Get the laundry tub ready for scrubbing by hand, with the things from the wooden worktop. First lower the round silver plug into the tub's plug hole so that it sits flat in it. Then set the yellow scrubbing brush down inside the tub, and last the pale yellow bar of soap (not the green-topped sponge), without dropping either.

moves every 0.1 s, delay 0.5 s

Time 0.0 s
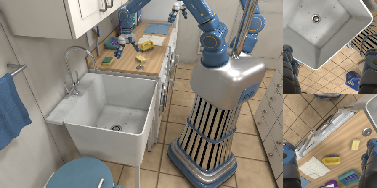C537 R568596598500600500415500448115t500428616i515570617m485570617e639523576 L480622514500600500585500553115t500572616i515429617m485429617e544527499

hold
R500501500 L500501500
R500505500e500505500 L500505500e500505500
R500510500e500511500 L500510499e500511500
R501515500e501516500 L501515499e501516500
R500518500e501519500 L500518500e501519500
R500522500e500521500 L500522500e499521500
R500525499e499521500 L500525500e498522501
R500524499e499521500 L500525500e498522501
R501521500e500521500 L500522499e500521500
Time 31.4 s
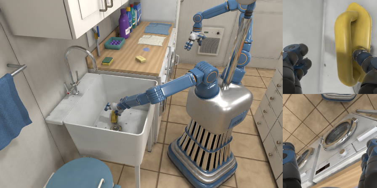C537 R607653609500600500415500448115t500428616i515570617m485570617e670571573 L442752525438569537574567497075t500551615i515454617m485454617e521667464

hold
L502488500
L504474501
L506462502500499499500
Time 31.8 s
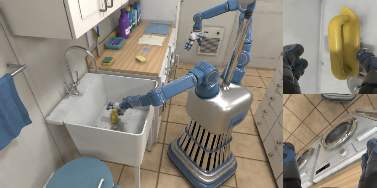C537 R607653608500600500415500448115t500428616i515570617m485570617e670571573 L446751525438569537574567497086t500555616i515447617m485447617e522666460

L509454503499497497500t500499500i500501500m500501500
L513451505497495495500
L515450508496494494500e498439513
L516450508496493493500e502440516
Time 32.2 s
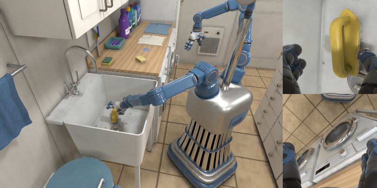C537 R607653609500600500415500448115t500428616i515570617m485570617e670571573 L447747525438569537574567497090t500557616i515445617m485445617e522665460

L516450507496493492500t500499500e506440519
L516451507497493491500i500501500m500501500e510443521
L516452510497492491500e513449521
L517452514496492491500t500497500i500503500m500503500e514457520
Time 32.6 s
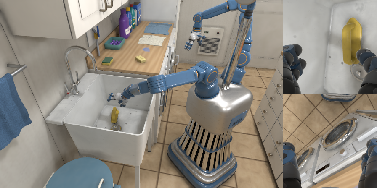C537 R607653609500600500415500448115t500428616i515570617m485570617e670571573 L452725528440574531578563500088t500556616i515445617m485445617e521638461

L518453518497492491500t500499500i500501500m500501500e513466519
L520456524497492490500t500496500i500503500m500503500e510475518
L522461529497492490500t500499500i500501500m500501500
L521466534498492490500i500501500m500501500
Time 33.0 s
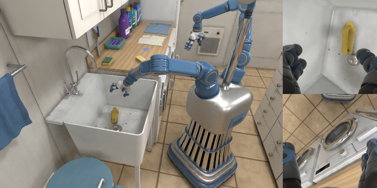C537 R607653608500600500415500448115t500428616i515570617m485570617e670571573 L458706530446581522584554505087t500555616i515446617m485446617e523619466

L519470538498491490500t500499500i500501500m500501500
L519475541498492490500
L520480544499493491500
L520483546499493492500i500501500m500501500
